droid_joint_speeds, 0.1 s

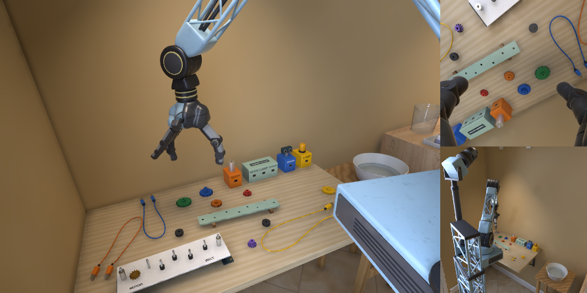R joints -39 32 14 104 -11 46 -6, 482 498 262, 1 -1 -100, 43 90 0, 126, tips 0 -77 176, 30 120 161, 0 73 178, -30 120 161. Torso joints 587. Camera -198 491 610, 90 -9 -43, -14 -99 -7

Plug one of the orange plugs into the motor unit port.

[-0.37, 0.13, -0.24, -0.17, 0.10, 0.03, 0.95, 0.26, 0.000, 0.024, 0.006, 0.000, 0.000, 0.000, 0.000, -0.035, 0.005, 0.000, 0.000, 0.000, 0.000]
